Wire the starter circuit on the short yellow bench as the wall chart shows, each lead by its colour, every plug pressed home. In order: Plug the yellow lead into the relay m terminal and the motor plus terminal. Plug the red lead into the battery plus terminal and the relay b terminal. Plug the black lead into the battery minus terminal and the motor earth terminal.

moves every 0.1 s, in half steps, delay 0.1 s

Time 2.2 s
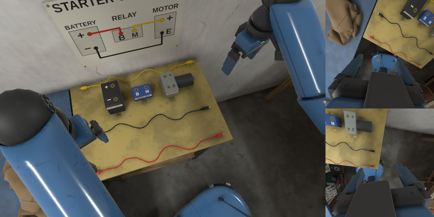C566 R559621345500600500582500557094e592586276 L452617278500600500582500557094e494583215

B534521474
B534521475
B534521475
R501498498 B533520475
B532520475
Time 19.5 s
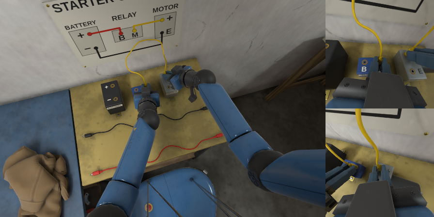C566 R506673365448568552571500571013e566616262 L484677353490552585599500512013e472616232

hold
hold
hold
R503498497 L501496496
R507494492 L502494488
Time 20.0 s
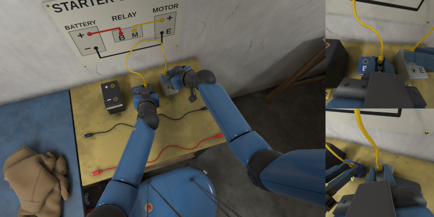C566 R506673364448568551571500571026e566616262 L484677353490553584599500512027e471616232

R518486481500498496509 L504488472497500501508
R531476469498496493500 L507476453494504504500
R546468453496494483500 L506470434485508511500
R557464440494488472500 L502470415474514518500
R558472437491482462500 L493476410464520523500
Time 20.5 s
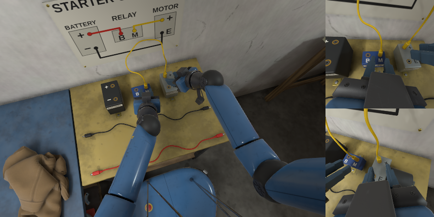C566 R514667356453574548567495574035e570617252 L485672340490560580599507507027e468617217

R558486438488480457500 L481484416458524527500
R554500443487478455500 L469496424453526529500
R550510446488478453500 L459508427452526531500
R547514449489478451500 L452512428452526531500
R546514451489478451500 L448510429452524531500
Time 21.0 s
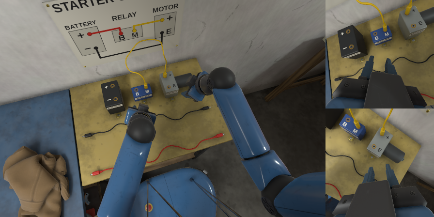C566 R529665339480593532546480586035e572617247 L477670318486584552593530476035e466616210

R546514451488478453500 L448508429453524529500
R547514449488478453500 L448512427453524529500
R548514447488476453500 L447512426452526531500
R546512447488476453500 L444508427451526533500
R545510449488478453500 L441504429452524531500
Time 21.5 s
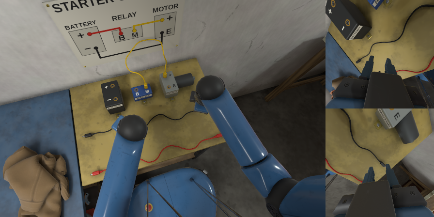C566 R542669325517596522515476596035e574616245 L463672298469594517572535440035e466616209

R546510451488480453500 L441502429454524532500
R548510452488480453500 L443502429454524532500
R548508452488478453500 L448502429452526531500
R547512454488478453500 L450508430452526531500
R545518455489480455500 L451514432454524532500
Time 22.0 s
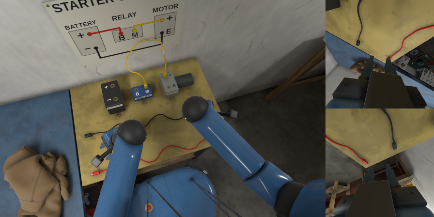C566 R555672312554582519486486598035e578616243 L448673278444582488546519413035e466616207

R536524462491482462500 L459520444462520526500
R526530471492486471500 L471528459471516519500
R516528480494492481500 L482528474480510514500
R507520492497496490500 L492522486491504507500
R503512499 L498512495
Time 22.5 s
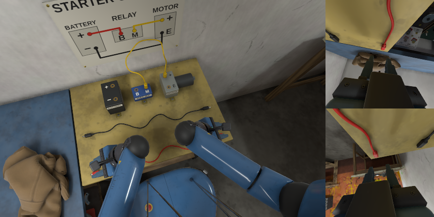C566 R563679304573565522471500596035e580616244 L440679266427564477530500405035e465616206

L499504497500500500500
L500500500
hold
hold
R499512497500498500500 L497510497500502500500
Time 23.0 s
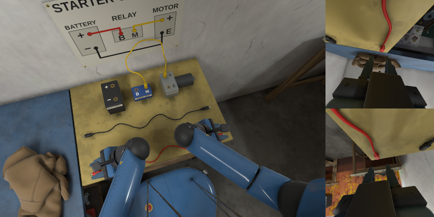C566 R563680304573564522471500596035e580616244 L440680266427564477530500405035e465616206

R499524497500496500500 L495522496500504500500
R501530498500496500500 L498530495
R501530498 L500532496
R499526497 L501526498
R499518497 L500516500
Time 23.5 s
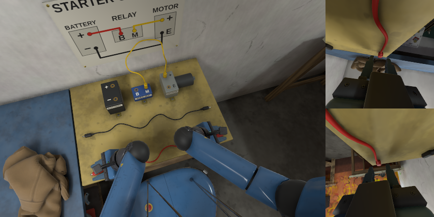C566 R563687303573564524469500595035e578616246 L439687265426564478528500404035e465616207

L500508500
R500502500
hold
R500500500500500500465 L500500500500502500465
hold
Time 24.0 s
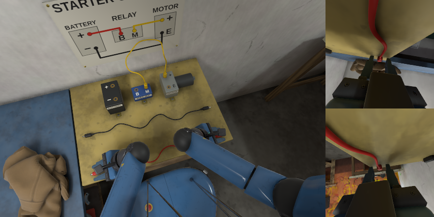C566 R563689303573564524469500595035e578616246 L439689265426564479528500404035e465616208

hold
hold
hold
hold
hold
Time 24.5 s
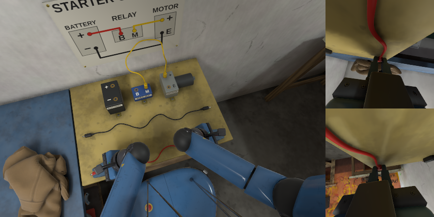C566 R563689303573564524469500595013e578616246 L439689265426564479527500404013e465616208

hold
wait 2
R500490500501502503500 L499490497503498499500
R498478499504504506500 L499478497504496495500
R494462500510512514500 L498462499511492489500
R488448498512520524500 L497448501519486484500
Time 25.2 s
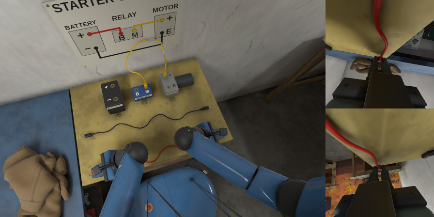C566 R562684303570568523473495596013e580616244 L439684265430568479531503405013e465616204

R482442497518528532500 L496440500526480476500
R478438496522534538500 L495438502532478472500
R474436496525536542500 L492438505535476470500
R468436501525538542500 L489440511535476470500
R457442512524538543500 L491446524533474470500
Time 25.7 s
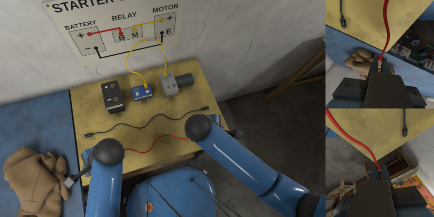C566 R555667302548585521510471595013e586614237 L437667266455589491553518417013e470613192

R445450526524538543500 L493452542533476470500
R435460542524538543500 L487458562535476469500
R426466553524536543500 L484464571535474469500
R425468557524536543500 L482466575535474469500
R427468558524536543500 L484468577535476469500
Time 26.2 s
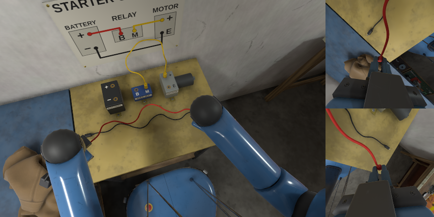C566 R537655314519594530556465575013e581615240 L433656282484598515577522440013e475615202

R421476556523534541500 L489472581532478472500
R414486553522532538500 L497478587529480475500
R404502551520528533500 L513488595526482476500
R395516550517524528500 L530498601525484479500
R388526552516520525500 L540506609522486483500
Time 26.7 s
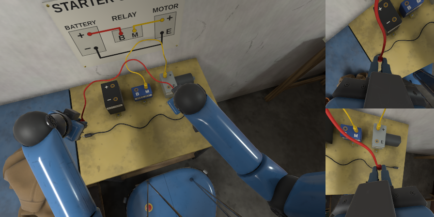C566 R512653329499589545585476548013e571617250 L435652307502592539591515461013e469617215

R384532552514518525500 L543510612520486482500
R384534552514518525500 L546508611520486482500
R387534549514520525500 L548508610522488483500
R401536546512518524500 L543516600521488484500
R418542542511516521500 L534526586518488486500
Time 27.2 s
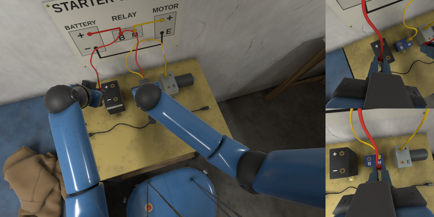C566 R482663343490581558596492528013e553614264 L447655338510582556597505476013e464616229

R447546531509512516500 L522534560513492488500
R473544522507508511500 L512538537509494493500
R491532512504504506500 L506530517505496498500
R500518504 L502518505
hold
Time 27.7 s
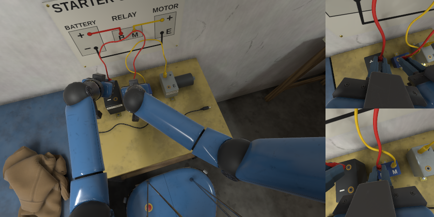C566 R474672349487577563598500520013e546612268 L450663348512577563598500481013e464615234

hold
hold
hold
hold
hold
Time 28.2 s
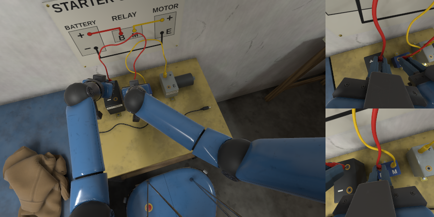C566 R474673349487577563598500521013e546612268 L450663348512577563598500481013e464615234

L502500501501500498500
hold
hold
R500502500 L497500503
R499506502 L495502507
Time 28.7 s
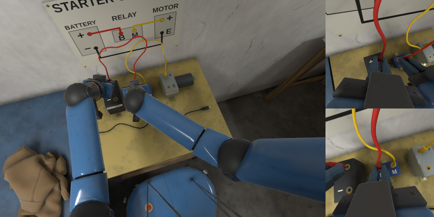C566 R474673349487577563598500521013e546612268 L450663348513577563598499481013e463615234

R499506502 L498504506
R499506502 L499506502
R500506500 L502506501
R500506500 L502506501
R500508500 L500510500
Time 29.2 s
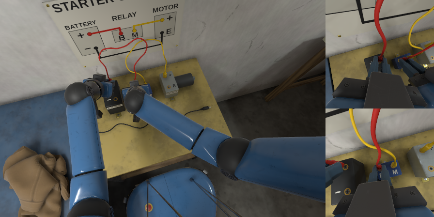C566 R474675350487577563598500521013e546612269 L450665349513577563598499481013e463615235

R500510500 L499512502
R499516502 L499516502
R501522503 L499524502
R501526503 L500532500497500501500
R501532503 L500538500
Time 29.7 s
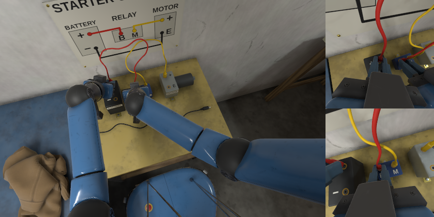C566 R474677349486575564598500521013e545611269 L450665349512575565598500481014e463615235

R501528503496500499500
R501522503
R503512503 L499508502
R504504501 L499500502
R504502501 L499498502
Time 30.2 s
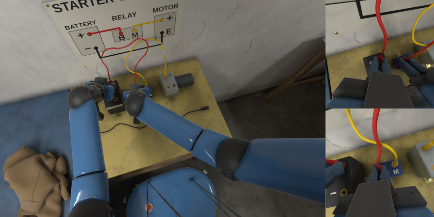C566 R474678350486576564598500521013e545612269 L450668349513576563598500481013e463615235

hold
hold
hold
hold
hold
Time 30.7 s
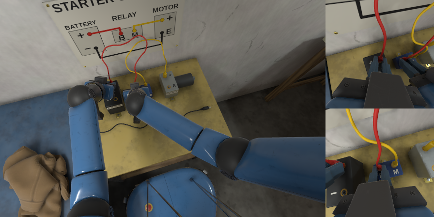C566 R474677350486576563598500521013e545611269 L450668349513577563598500481013e463615236

hold
hold
hold
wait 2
R504502501500500500515 L497498501500500500515
R504502501500500500513 L499498502500500500513
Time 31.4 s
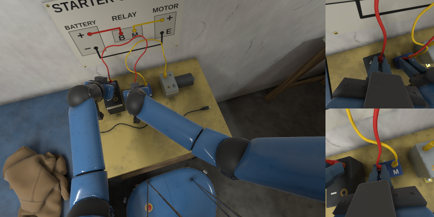C566 R474677350486576563598500521013e545611269 L450668349513577563598499481013e463615236

hold
hold
L500502500
hold
R501498498 L500498496
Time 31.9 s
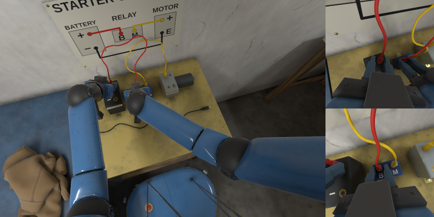C566 R474678350486576563598500521026e546611269 L450668349513577563598500481026e463615236

R502494490 L497494490
R502488477499500497500 L495488479499500502500
R507478460498496495500 L494480459497502503500
R511472442493490489509 L492472443491506507509
R519466428486484480500 L486470429484512515500
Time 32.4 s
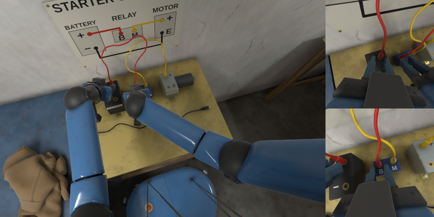C566 R475674343487578562597498523026e550613264 L448664343512578561598501479026e464616229

R528468427481476471500 L482474425476518523500
R546480447479470464500 L479486432470522527500
R560492471476466461500 L478500445467524530500
R574500492473466458500 L479512460465524531500
R582506503473466458500 L480520469465524531500
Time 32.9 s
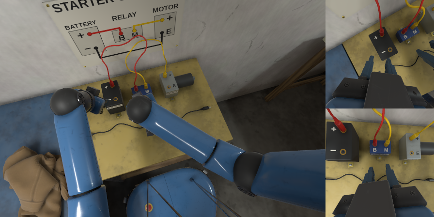C566 R487668329499590544584477550035e555615261 L443660325501592539590516459035e465616227

R584510510475466458500 L479524471465524531500
R584512510475466458500 L478522468465524531500
R583510508476466457500 L478520468466524532500
R581506505476466457500 L478518468467526530500
R581504507475466458500 L478516468467524530500
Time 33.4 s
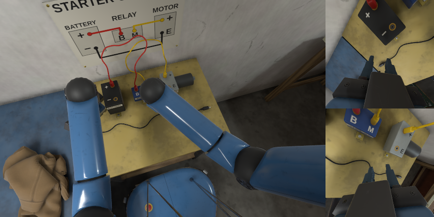C566 R510671331524594525550466580035e556615264 L437666316477597510571523434035e465615233

R580504509475466458500 L475516469466524532500
R580504509475466458500 L476518474466524532500
R580504509475466458500 L476518474467524530500
R583502508476466457500 L478516474467524530500
R581504507477466459500 L479516475467524530500
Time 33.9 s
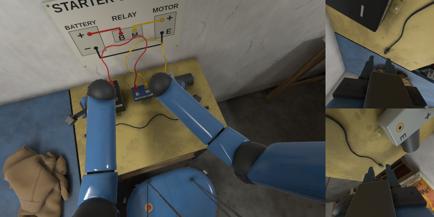C566 R532672333553583516508476597035e556614267 L430671309449585489547516413035e467615236

R576510507476468461500 L479520475469522531500
R566518506479470464500 L481526476472520528500
R548526503485476471500 L486532482478516519500
R532528501490484481500 L490530486484512513500
R515520501495492490500 L495522492
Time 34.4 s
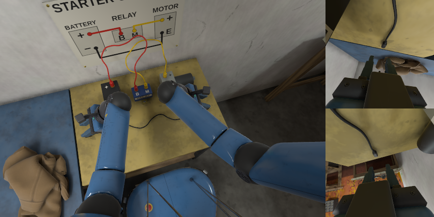C566 R549676335572567518479496598035e557614267 L425677303429567481528502404035e468614238

R504512500 L499512497499502502500
R501506498 L500504500
R499502497500500500500 L500500500500500500500
hold
hold
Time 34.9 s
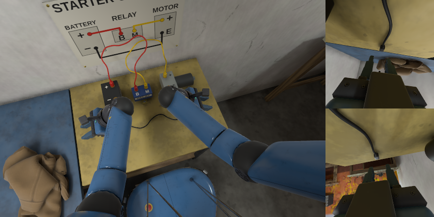C566 R550680334574564519475500597035e556614267 L425680302426564481525500403035e468614239

R500512500500498500500 L503512497500502500500
R499526497500496500500 L504524495
R500532494499496502500 L503530497500502500500
R500530494499496502500 L502530501
R499526497 L500526500
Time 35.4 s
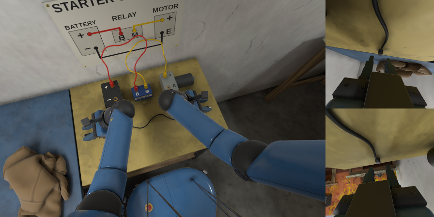C566 R551685334573565521473500596035e556614268 L425686302425564482524500403035e468614240

R499520502 L500518500
L501510498
hold
hold
R501500498500500500465 L500500500500500500465
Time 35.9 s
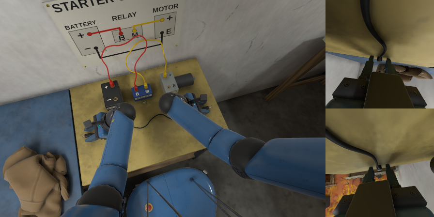C566 R550689334573565521472500596035e555614269 L425689302425564482524500403035e468613242

hold
hold
hold
hold
hold
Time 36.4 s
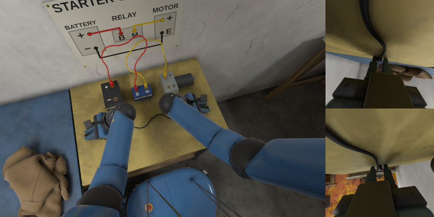C566 R551689334573565521472500596014e555614269 L425689302425564482524500403013e468613242

hold
hold
R499490502501502503500 L500490500501500498500
R497476501502504507500 L502478501504498495500
R498458499503508516500 L505460498511492487500
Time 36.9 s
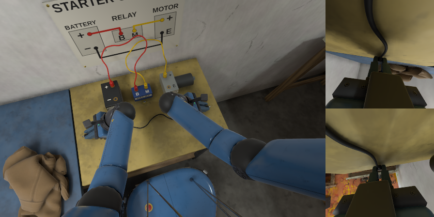C566 R550686334572566520474499596013e556614267 L425687302427566482524501403013e468614240

R496442499505512526500 L508444497520486480500
R496432500509518538500 L508432497528478472500
R495428502510522547500 L507428498532474465500
R490430505510526553500 L512428502536474462500
R484434509510526553500 L519434507536472460500
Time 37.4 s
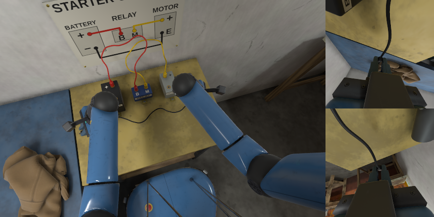C566 R548668334545588516495485599013e566616258 L428669301452587491545516412013e467616227

R478442513510526553500 L521442517536472460500
R470450517510526553500 L522450526538472461500
R464456516510526553500 L525456531539472459500
R459462519511526556500 L529462537537472458500
R451472522511524556500 L534468541536472460500
